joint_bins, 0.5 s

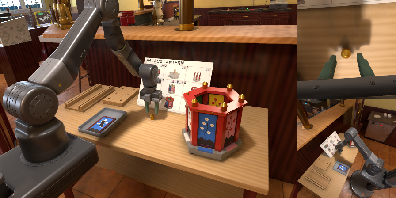R joints 2 62 78 0 39 -7, 607 -81 50, 0 0 -100, 10 -99 0, 44. Torso joints 540. Base. Camera -222 -630 610, 74 51 -44, 54 -84 -7

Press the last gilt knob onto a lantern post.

128 140 125 128 119 128 102 128 128 128 128
